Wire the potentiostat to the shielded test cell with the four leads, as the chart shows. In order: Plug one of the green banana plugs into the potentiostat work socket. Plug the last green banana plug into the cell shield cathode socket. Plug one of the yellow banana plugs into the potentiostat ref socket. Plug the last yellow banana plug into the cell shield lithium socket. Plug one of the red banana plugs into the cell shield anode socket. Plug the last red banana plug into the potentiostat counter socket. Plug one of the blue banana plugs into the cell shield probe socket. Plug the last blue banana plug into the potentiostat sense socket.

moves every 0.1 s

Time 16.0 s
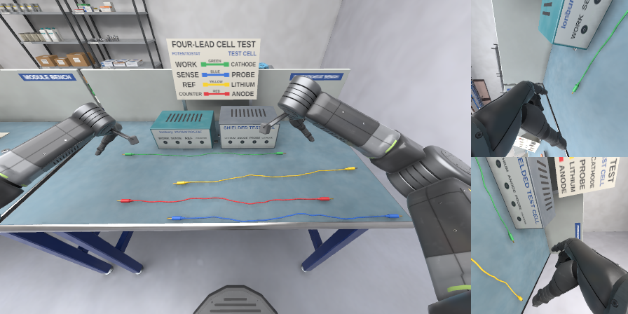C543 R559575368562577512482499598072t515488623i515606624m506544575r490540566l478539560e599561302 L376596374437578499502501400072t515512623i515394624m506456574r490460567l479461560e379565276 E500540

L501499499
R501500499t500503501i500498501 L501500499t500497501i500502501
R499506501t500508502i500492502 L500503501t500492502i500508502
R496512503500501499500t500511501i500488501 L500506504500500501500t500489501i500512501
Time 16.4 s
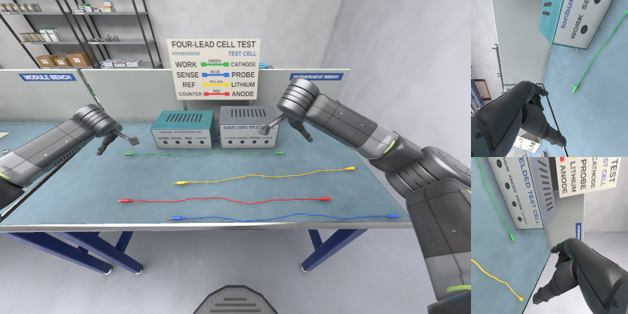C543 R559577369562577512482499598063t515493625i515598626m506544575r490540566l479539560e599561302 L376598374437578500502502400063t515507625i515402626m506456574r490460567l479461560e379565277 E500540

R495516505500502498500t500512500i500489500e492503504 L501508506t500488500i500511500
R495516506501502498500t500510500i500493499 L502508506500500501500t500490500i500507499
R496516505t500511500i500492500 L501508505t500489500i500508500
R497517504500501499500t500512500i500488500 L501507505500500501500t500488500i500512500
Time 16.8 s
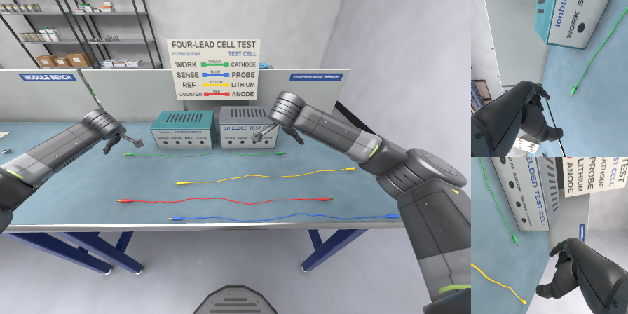C543 R557585371564576511485499599042t515508625i515586626m506544575r490540566l478539560e596564303 L376602377436577499502501400043t515493625i515414626m506456574r490460567l479461560e381567278 E500540

R498516505500502499500t500511500i500489500 L501506506t500489500i500511500
R497516506501502499500t500510500i500490500 L501507506500500501500t500490500i500510500
R497517506501501499500t500509500i500489500 L500508505500500501500t500491500i500511500
R498516506500501498500t500509500i500495500 L501508505t500491500i500505500
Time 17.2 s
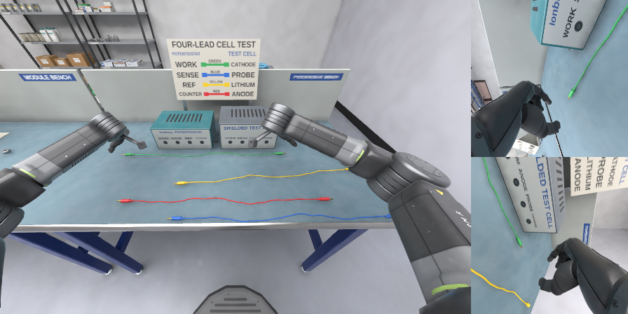C543 R555592374566574510487499599022t515520625i515572626m506544574r490540566l479539560e593567304 L375606380435576499502501400023t515480625i515428626m506456574r490460567l479461560e383568281 E500540

R498514506500502498500t500502500i500494500 L500508505501500501500t500498500i500506500
R498515506t500504500 L500508505501500502500t500496500
R499515506501501499500t500507498i500490498m500500499r500501499l500501499 L500508505t500492498i500510498m500500499r500499499l500499499
R498515506501501499500t500502500i500499500m500499500 L501507505500501501500t500498500i500501500m500500501
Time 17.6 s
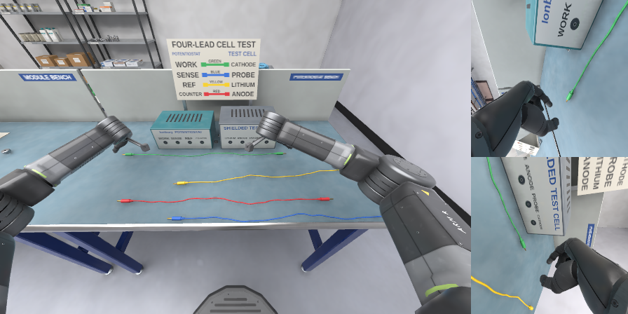C543 R554599377568573508489499599012t515527624i516565625m506544574r490540566l478539560e590570305 L375610382434575500502502400012t515473624i516435625m506456574r490460566l478461559e385570283 E500540

R499515507501502499500 L500507505m500500501
R500516507500502499500t500498501 L500508505500500501500t500502501
R500515507500501499500r500500501 L500508506i499499500
R501514507i499501500m500501500 L500507506500500501500
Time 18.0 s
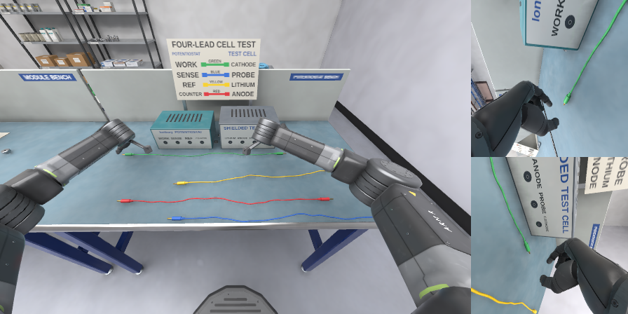C543 R554605381569572507492499600015t515525625i516568626m506543575r490541566l478539559e586573306 L375614385433574500502501400015t515475625i515432626m506456575r490459566l478461559e387572285 E500540

R501514507 L500507506
R501514507e493503502 L502507506
R500514508e493502502 L501507506501500501500
R501514509 L500507506501500502500
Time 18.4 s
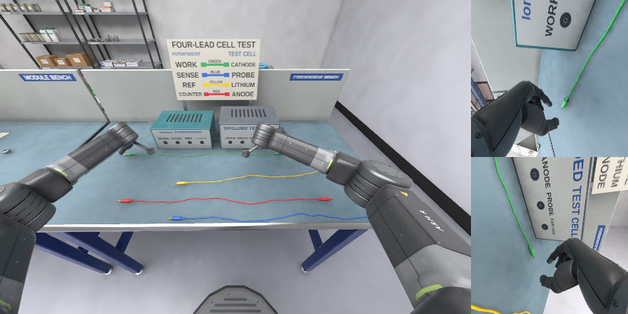C543 R554612384569572507492499600016t515525625i515568626m506544574r490541566l478539559e584575306 L374617388432574500502502400015t515475625i515432626m506456575r490459566l478461559e390573287 E500540

R501515509 L500509506
R501514509 L500508505500501501500
R501513508 L501508505500501501500
R501513508 L500508505
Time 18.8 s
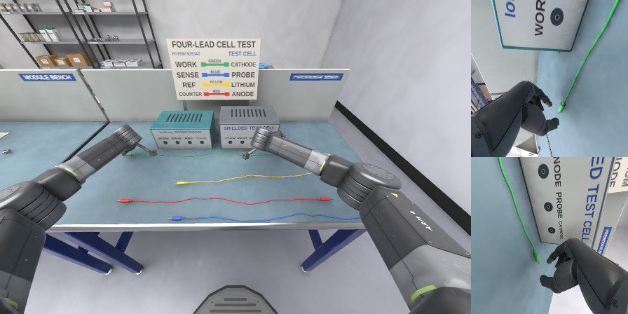C543 R554618388569572507492499600016t515525625i515569626m506544574r490541566l478539559e580577307 L374621391431573500501501400015t515475625i515432626m506456575r490459566l478461559e393575289 E500540

R501514509 L501508506500500501500
R501513509 L501507505
R501507505 L501503503
L501500500
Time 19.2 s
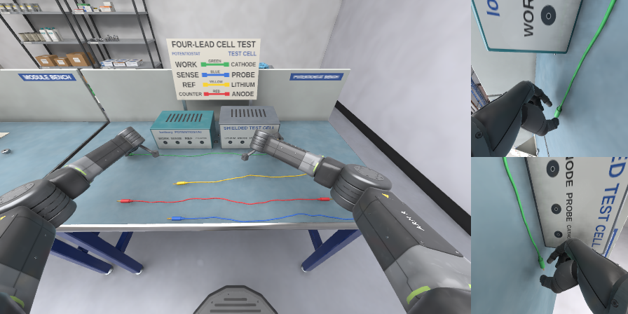C543 R554623392569572507491499600016t515525625i515569626m506544574r490541566l478539559e577579307 L374625393431572500501501400015t515475625i515432626m506456575r490459566l478461559e396576292 E500540

R501499499
hold
hold
hold
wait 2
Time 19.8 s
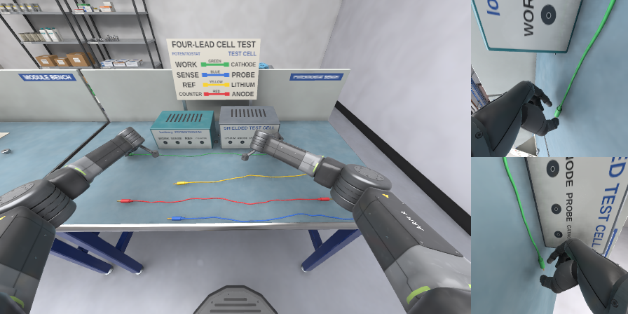C543 R554623392569572507491499600016t515525625i515569626m506544574r490541566l478539559e577579307 L374624393431572500501501400015t515475625i515432626m506456575r490459566l478461559e396576292 E500540

L502496499
hold
L501497498
hold
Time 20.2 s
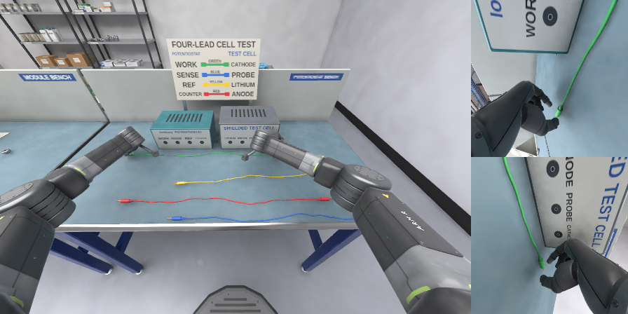C543 R554623392569572507491499600016t515525625i515569626m506544574r490541566l478539559e577579307 L374624393431572500501501400015t515475625i515432626m506456575r490459566l478461559e396576292 E500540

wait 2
R501499500
R501499502 L501500500
R501499504 L501501500
R501500504 L501501499
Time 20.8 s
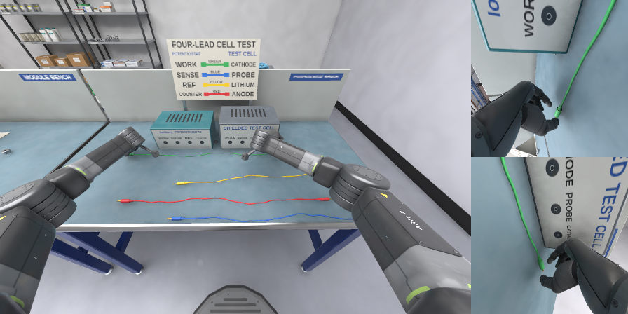C543 R554623393569572507491499600016t515525625i515569626m506544574r490541566l478539559e576579307 L374625393431572500501501400015t515475625i515432626m506456575r490459566l478461559e397576292 E500540

R500501504 L500501499
R500502503 L501501499
R501502502 L501502499
R501503500 L502502499
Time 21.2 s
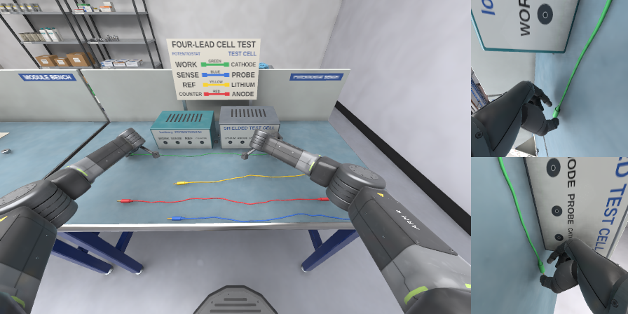C543 R554624395569572507491499600016t515525625i515569626m506544574r490541566l478539559e574579308 L374626393431572500501501400015t515475625i515432626m506456575r490459566l478461559e397577292 E500540

R501504499 L501502499
R500505499 L501501500
R500505499 L501501499
R500504499
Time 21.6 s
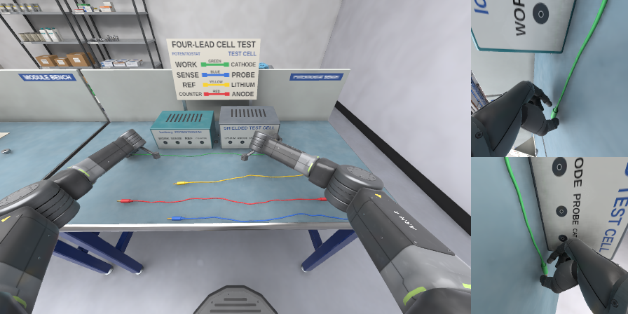C543 R553626395569572507491499600016t515525625i515569626m506544574r490541566l478539559e573580308 L374627393431572500501501400015t515475625i515432626m506456575r490459566l478461559e397577292 E500540

L501500499
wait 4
R501499499
hold
R501500499 L501499498
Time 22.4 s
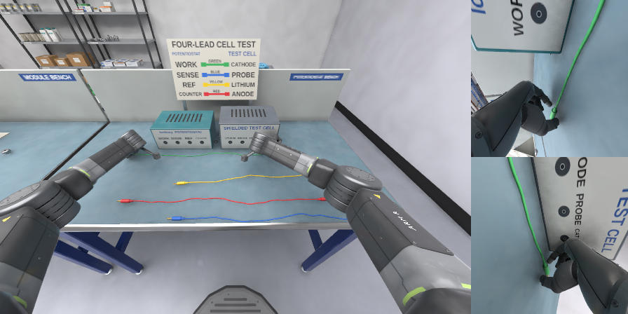C543 R553627395569572507491499600016t515525625i515569626m506544574r490541566l478539559e573580307 L374628393431572500501501400015t515475625i515432626m506456575r490459566l478461559e398578292 E500540

hold
R501500499
R501500499 L501499499
hold
R501500499
L501499498
R501501499t501500499
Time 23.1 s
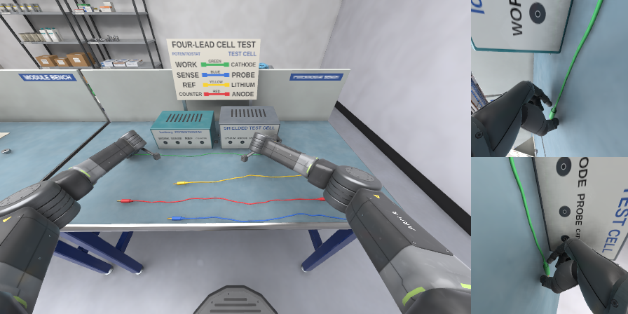C543 R553628395569572507491499600016t514525625i515569626m506544574r490541566l478539559e573581308 L374628393431572500501501400015t515474625i515432626m506456575r490459566l478461559e398578292 E500540

R501499499 L501498499
Rt501501499
Ri501500499 Lt501501499
hold
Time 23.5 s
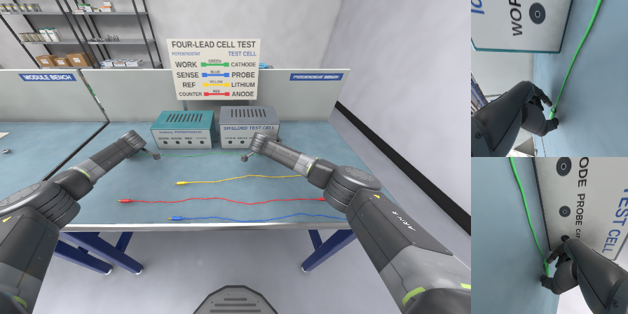C543 R553628395569572507491499600015t515526624i515568625m506544575r490541566l478539559e573581307 L374628393431572500501501400015t515475624i515432626m506456575r490459566l478461559e398578292 E500540

Rt500500501
hold
Rt500499501i500502501 Lt500501501i500501500
Rt500504500i499498501 Lt500497501i501506500
Rt500505500
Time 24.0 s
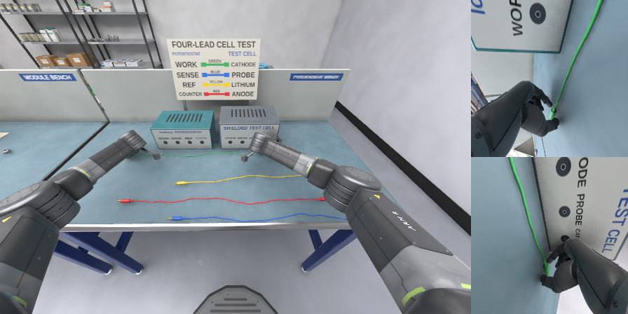C543 R553627395569572507491499600014t515527625i515569626m506544575r490541566l478539559e573581308 L374628393431572500501501400014t515474625i515435626m506456575r490459566l478461559e398578292 E500540

Rt500506500i500495500 Lt500494500i500506500
Rt500505500i500493500 Lt500494500i500506500
Rt501505500i501493500 Lt500495500i500506500
Rt501505500i501493500 Lt500495500i501506500
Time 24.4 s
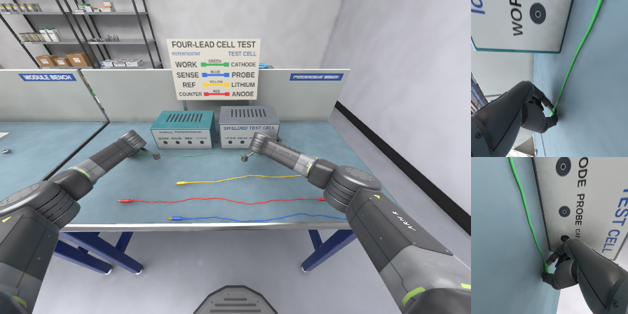C543 R553627395569572507491499600004t515534625i515562626m506544575r490541566l478539559e573581308 L374628393431572500501501400004t515468625i516442626m506456575r490459566l478461559e398578292 E500540

Rt500504500i501492500 Lt500495500i501507500
Rt500505500i501492500 Lt500498499i501504499m500500499
Rt501510497i502488496m500500499r500500499 Lt502481493i504520491m500500498r500500499l501500499
Rt503526488i505473486m500500497r500500497l501500498 Lt504467484i507533481m500500497r500500497l501500497
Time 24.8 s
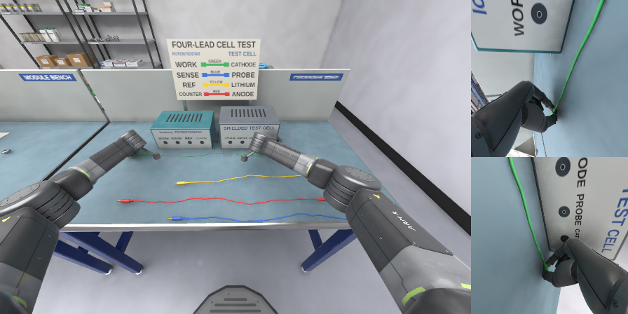C543 R553627395569572507491499600000t515536625i516558627m506544574r490541566l478539559e573581308 L374627393431572500501502400000t515466624i520444626m506456573r490459565l479460559e397578292 E500540

Rt506539477i509461474 Lt504467484m500500497
Rt505533483i507467482m500500497r500500497l501500497 Lt507465482i504535478m500500497r500500497l501500498
Rt505533483i506466481m500500497r500500497 Lt510467484i506533480m500500497r500500497l500500498
Rt506536480i508463478m500500497l500500498 Lt510474489i505526487m500500497l500500498
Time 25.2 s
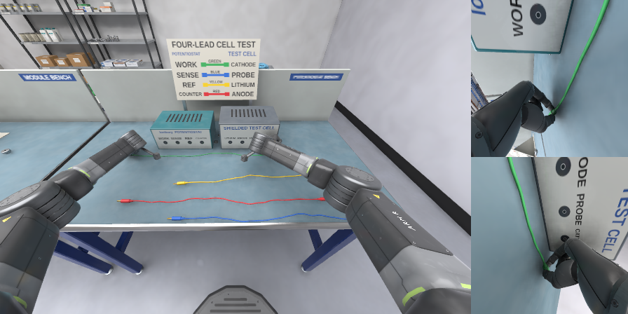C543 R553627395569572507491499600000t514537624i516558626m506544570r490540562l479540556e573581308 L374628393431572500501501400000t511465624i517445625m506456569r490460561l479460555e397578292 E500540

Rt507540476i509460474m500500497r500500497l500500498 Lt510477491i504523489m500500497r500500497l500500498
Rm500500497l500500498 Lt510478492i504521490m500500497l500499498
Rt507539477m500500497r500500497l500501498 Lt508480493i504519492m500500497r500499497l500499498
Rm500500497l500501498 Lt506477491i504521490m500500497l500499498
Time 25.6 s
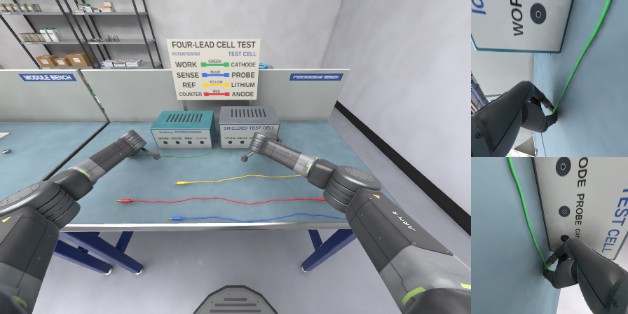C543 R553627395569572507491499600000t514538623i516558626m507544566r491540559l479540553e573581308 L374628393431572500501501400001t516466624i516445625m506456566r490459558l478459553e397578292 E500540

Lt505472487i505525487m500500497r500499498l500499498
R501497498500499500500m500500497r499501498l500501498 L503497498500501500500t506467484i507530483m500499498
R501487491500495500500 L509487491500505500500t506463481i507533480m500499498r499499499l500499499
R502477485500491500500t507535481i508462477m500501498 L515477485500509500500t506466483i507532482
